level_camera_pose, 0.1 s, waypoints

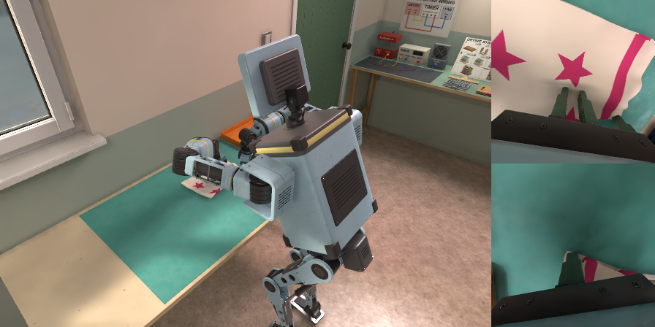R -14 1074 1432, -3 100 0, -25 -1 -97, 0. L -153 1070 1377, 16 98 14, 67 -21 72, 20. Base. Camera 1091, -1 58 81, 100 2 0
R497768608497600500475499403000 L462767594516598514567479572020 B500500500

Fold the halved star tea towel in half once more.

R498767609499600500473500404007 L462769594517598513566479572026 B500501500
